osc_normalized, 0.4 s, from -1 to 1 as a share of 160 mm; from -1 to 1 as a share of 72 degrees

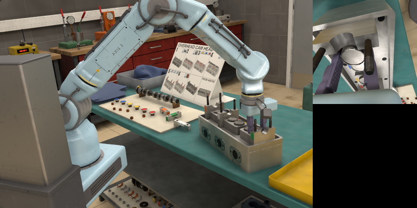R 261 -514 118, 0 -1 -100, -68 73 0, 34. Base. Camera -688 -627 535, 87 39 -32, 38 -92 -9

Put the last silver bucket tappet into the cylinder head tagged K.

[0.000, 0.000, -0.002, 0.000, 0.000, 0.000, -0.36, 0.000, 0.000, 0.000]
